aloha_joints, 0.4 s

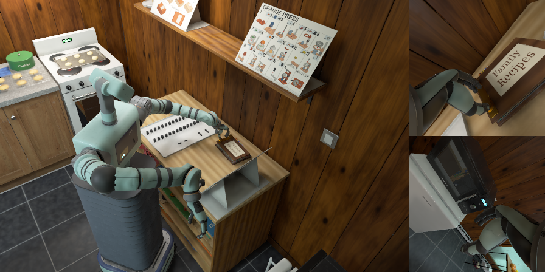R joints 123 61 -117 95 113 -98 111, 532 -297 399, -16 -25 -95, 82 -57 1, 55, tips 13 6 105, 18 73 105, 4 74 106. L joints -1 58 0 89 49 -74 77, 397 594 85, 0 -1 -100, -65 -76 0, 33, tips 12 -16 104, 20 -62 106, 5 -62 105. Torso joints 339. Base. Camera 742 -888 1391, -23 72 -65, 94 33 3
[-0.022, 1.009, 0.007, 1.548, 0.849, -1.289, 1.342, 0.41, 0.012, -0.016, 0.104, 0.020, -0.062, 0.106, 0.005, -0.062, 0.105, 2.141, 1.062, -2.046, 1.652, 1.968, -1.705, 1.940, 0.68, 0.013, 0.006, 0.105, 0.018, 0.073, 0.105, 0.004, 0.074, 0.106, 0.339, 0.000, 0.000, 0.000]

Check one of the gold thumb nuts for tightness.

[0.254, 0.882, 0.010, 1.268, 0.736, -1.628, 1.747, 0.41, 0.012, -0.016, 0.104, 0.020, -0.062, 0.105, 0.005, -0.062, 0.105, 2.141, 1.063, -2.046, 1.653, 1.968, -1.705, 1.941, 0.68, 0.013, 0.006, 0.105, 0.018, 0.073, 0.105, 0.004, 0.074, 0.106, 0.339, 0.000, 0.000, 0.000]
